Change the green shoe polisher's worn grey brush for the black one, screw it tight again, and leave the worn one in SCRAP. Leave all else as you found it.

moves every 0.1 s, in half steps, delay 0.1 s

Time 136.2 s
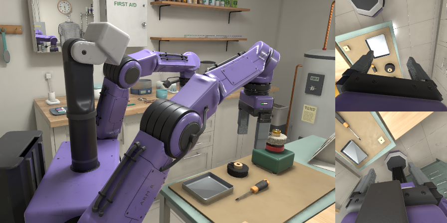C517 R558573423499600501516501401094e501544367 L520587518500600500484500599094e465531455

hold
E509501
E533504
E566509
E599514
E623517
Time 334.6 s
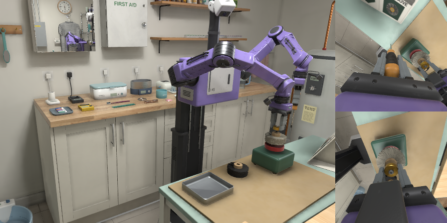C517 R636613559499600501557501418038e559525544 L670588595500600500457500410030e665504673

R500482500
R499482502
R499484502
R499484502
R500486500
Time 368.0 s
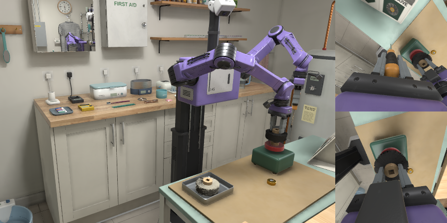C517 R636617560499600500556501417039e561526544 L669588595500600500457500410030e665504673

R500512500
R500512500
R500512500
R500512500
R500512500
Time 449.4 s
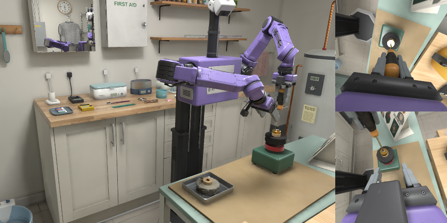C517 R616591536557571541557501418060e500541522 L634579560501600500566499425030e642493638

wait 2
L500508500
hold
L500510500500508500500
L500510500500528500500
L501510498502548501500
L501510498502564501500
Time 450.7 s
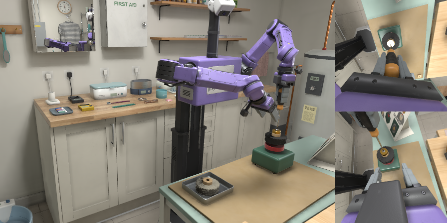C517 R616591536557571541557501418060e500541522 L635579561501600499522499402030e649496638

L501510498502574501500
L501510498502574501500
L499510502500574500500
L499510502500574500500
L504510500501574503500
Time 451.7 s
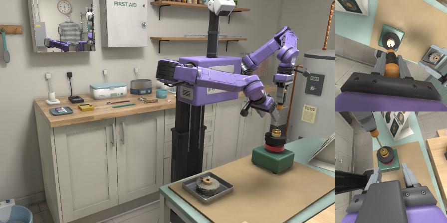C517 R616591536557571541557501418060e500541522 L635579560501600498426500432030e661506638

L503510499502576501500
L503510499502576501500
L501510503500574500500
L501510503500574500500
L501510503500574500500
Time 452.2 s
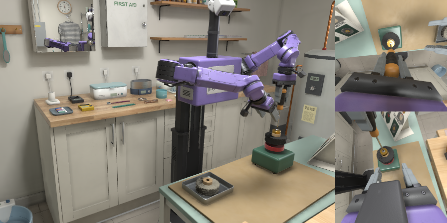C517 R616591536557571541557501418060e500541522 L635579560500600499403500476030e666511637

L503510499502574501500
L503510499502574501500
L503510499502574501500
L501510498502574501500
L502510501500574500500
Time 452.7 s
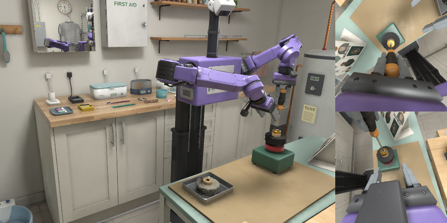C517 R616591536557571541557501418060e500541522 L635579560499600499403500526030e669516636

L502510501500574500500
L501510503500574500500
L503510499502574501500
L503504499502566501500
L503498499502542501500
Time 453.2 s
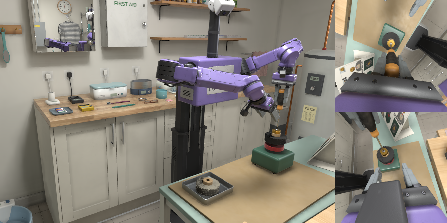C517 R616591536557571541557501418060e500541522 L635579560499600499428500569030e672521635

L502496501500516500500
L500496500500498500500
L500496500500492500500
L500494500
hold
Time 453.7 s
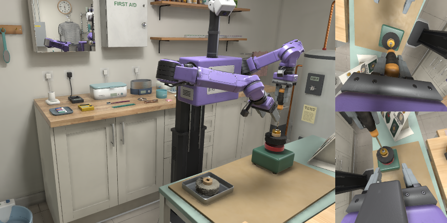C517 R616591536557571541557501418060e500541522 L635579560499600500434499575030e672522635

L500494500
hold
hold
L499498502
hold
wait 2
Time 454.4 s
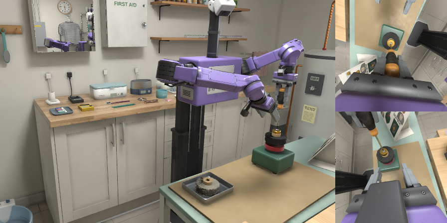C517 R616591536557571541557501418060e500541522 L635578560499600500434499575030e672521635

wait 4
L500500500500486500500
L500500500500454500500
L500498500500420500500
L498498499501398498500
L499498497501388498500
L498498499499386497500e473458509
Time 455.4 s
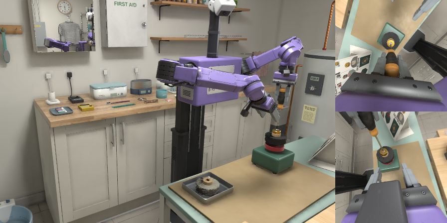C517 R616591536557571541557501418060e500541522 L635578560499600500413499549030e670517636

L501498503498384499500
L501498503498384499500
L502498501500382500500
L500498500500382500500
L503498499500382500500
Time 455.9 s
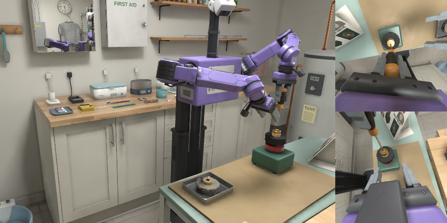C517 R616591536557571541557501418060e500541522 L635578560500600499402499480030e664509638

L503500499500384500500
L502500501500384500500
L497500501499384497500e450462502
L499498502499382497500
L500498500501382498500
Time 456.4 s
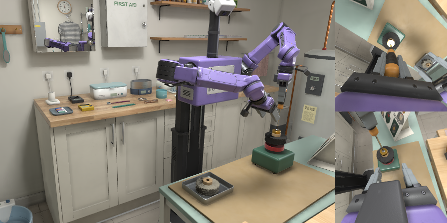C517 R616591536557571541557501418060e500541522 L635578560500600499453500412030e655500639

L502498501500382500500
L503498499500384500500
L503498499500384500500
L502498501500384500500
L502498501500396500500
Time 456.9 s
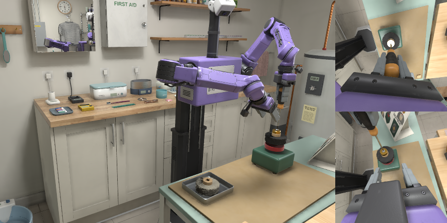C517 R616591536557571541557501418060e500541522 L635578560501600500531500405030e643493638

L499498502498428499500
hold
hold
hold
hold
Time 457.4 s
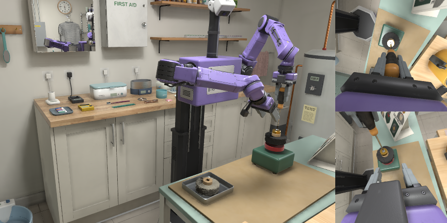C517 R616591536557571541557501418060e500541522 L635578560501600500571499429030e636490638

hold
hold
hold
L499500502
L497500501
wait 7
L499502502
L500504500
L500506500
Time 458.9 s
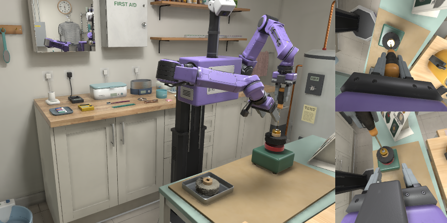C517 R616591536557571541557501418060e500541522 L634578561501600500571499430030e635490638

L502506501
L502506501
L502506501
L500506500
L500508500
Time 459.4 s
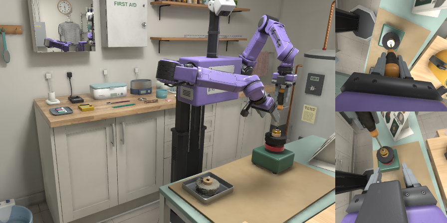C517 R616591536557571541557501418060e500541522 L634579560501600500571499430030e636491637

L500506500
L503506499502498501500
hold
hold
hold
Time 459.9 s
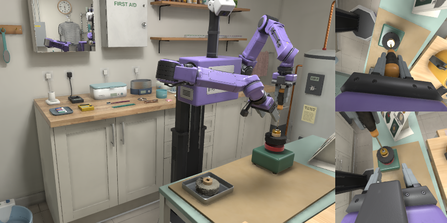C517 R616591536557571541557501418060e500541522 L634579560501600500571499430030e636491637

L502506501
L500508500
L498508499501508498500
L498510499501530498500
L502510501500550500500
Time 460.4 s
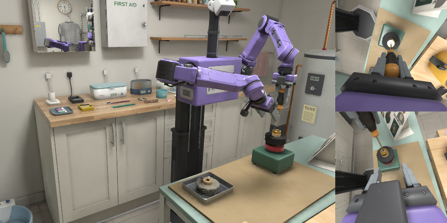C517 R616591536557571541557501418060e500541522 L634579560501600500572499430030e636491637

L501510503500564500500
L504510500501570503500
L503510499502574501500
L503510499502574501500
L501510498502574501500
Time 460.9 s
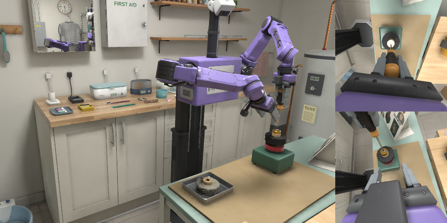C517 R616591536557571541557501418060e500541522 L634579560502600500539499408030e642493638

L499510502500574500500
L499508502500574500500
L504510500501574503500
L504510502501574503500
L500510500502574501500
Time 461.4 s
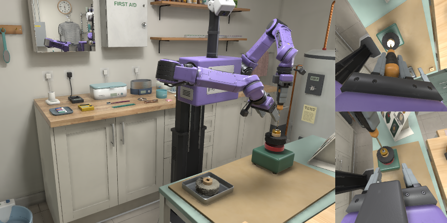C517 R616591536557571541557501418060e500541522 L635579561502600499489499401030e649497638

L501510498502576501500
L501510498502576501500
L500510500502574501500
L501510503500574500500
L503510504499574502500
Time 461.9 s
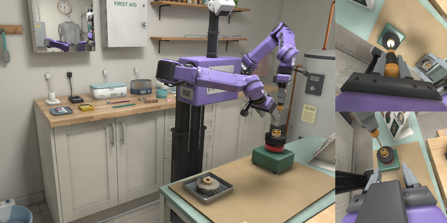C517 R616591536557571541557501418060e500541522 L635579560501600499447500415030e656501638

L504510502501574503500
L502510501502574501500
L502510501502574501500
L503510499502574501500
L503510499502574501500
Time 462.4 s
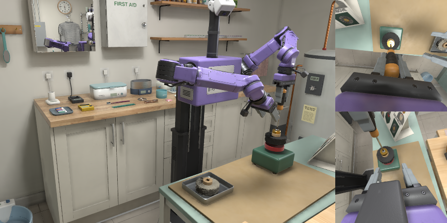C517 R616591536557571541557501418060e500541522 L635579560500600498410499455030e662506638

L503510499502574501500
L501510503500574500500
L502510501500576500500
L502510501500574500500
L503510499502574501500
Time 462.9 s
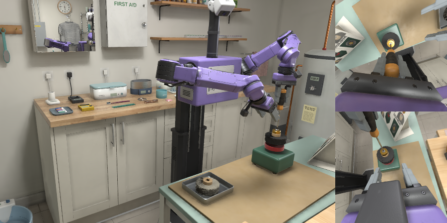C517 R616591536557571541557501418060e500541522 L635579560500600499400500504030e666512637

L501510498502574501500
L501510498502574501500
L499510502500574500500
L499508502500574500500
L499504502500566500500
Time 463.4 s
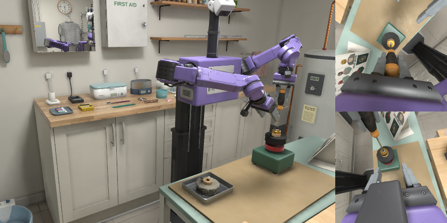C517 R616591536557571541557501418060e500541522 L635579560499600500414500551030e669516636

L501498498502542501500
L503496499502516501500
L501496498502498501500
L500496500500492500500
L499494502
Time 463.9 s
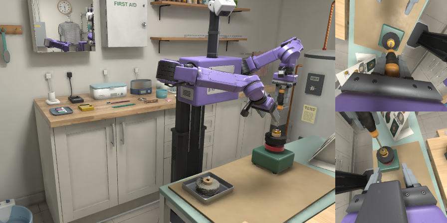C517 R616591535557571541557501418060e500541522 L635579559499600500430499572030e671519635

hold
L500494500
L500494500
hold
hold
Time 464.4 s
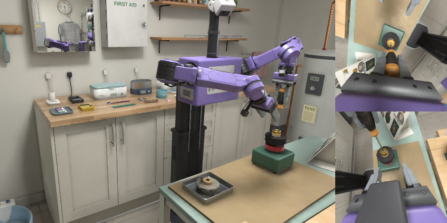C517 R616591536557571541557501418060e500541522 L635578560499600500428499570030e670518636

hold
hold
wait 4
L500500500500486500500
L500500500500454500500
L499500502498420499500
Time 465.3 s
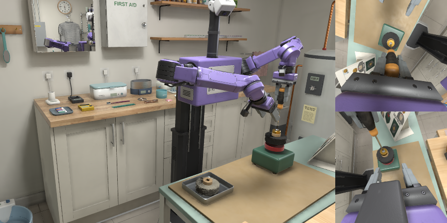C517 R616591536557571541557501418060e500541522 L635578560499600500428499569030e670518636

L499498502498398499500
L498498504498388499500
L500498500500386500500
L500498500500384500500e467460508
L503498499500384500500
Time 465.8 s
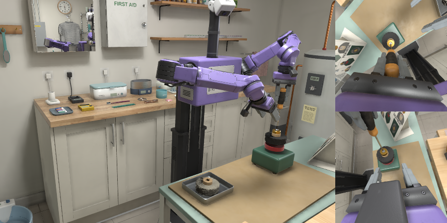C517 R616591536557571541557501418060e500541522 L635578560500600499402500520030e665510638

L503498499500382500500
L501498503498382499500
L497498501499382497500
L500498500501384498500
L502500501500384500500
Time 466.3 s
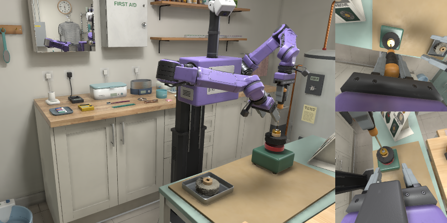C517 R616591536557571541557501418060e500541522 L635578561500600499422500437030e657502639

L503500499500384500500
L503500499500382500500
L501498498501382498500
L499498497501382498500
L497498501499384497500
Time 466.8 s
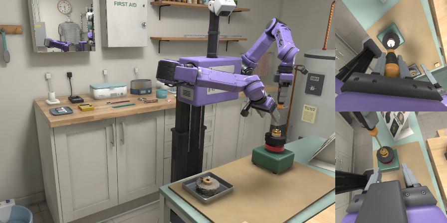C517 R616591536557571541557501418060e500541522 L635578561501600500491500400030e646495638

L499498502498384499500
L499498502498384499500
L502498501500396500500
L502498501500428500500
hold
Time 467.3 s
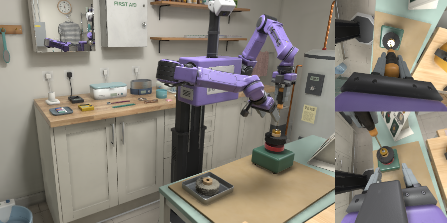C517 R616591536557571541557501418060e500541522 L634578560502600501564500423030e632490637

hold
L500500500
hold
hold
hold
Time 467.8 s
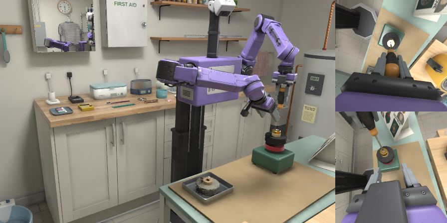C517 R616591536557571541557501418060e500541522 L634578560501600501576500435030e630489637

hold
L499502502
L499506502
L499506502
L500506500
L500506500
L500506500
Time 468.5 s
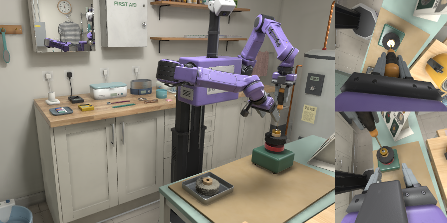C517 R616591536557571541557501418060e500541522 L634579560502600501576500435030e630489636

L499506502
L499506502
hold
L500504500
hold
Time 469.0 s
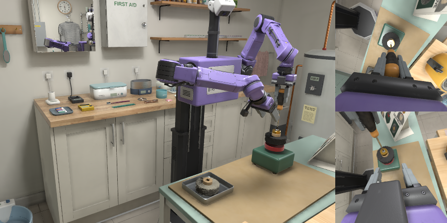C517 R616591536557571541557501418060e500541522 L634579560502600500576499435030e630489636

L502506501
L502508501
hold
L499508502
L502508501502518501500
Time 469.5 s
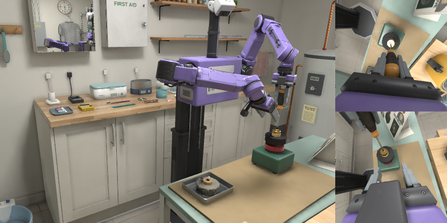C517 R616591536557571541557501418060e500541522 L634579560502600501576499435030e630490636

L502510501502540501500
L502510501502558501500
L502510501502568501500
L500508500502572501500
L500510500502574501500
